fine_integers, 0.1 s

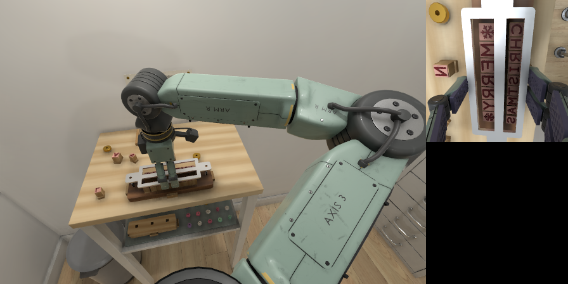R 583 40 61, 9 0 -100, -100 -1 -9, 71. Base. Camera 237 -16 475, 72 -14 -68, -19 -98 0
58299,3980,6074,-21858,21657,-947,7086,0,0,0

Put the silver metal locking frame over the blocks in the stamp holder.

58113,3985,5562,-21880,21672,-913,6529,-4,-21,1
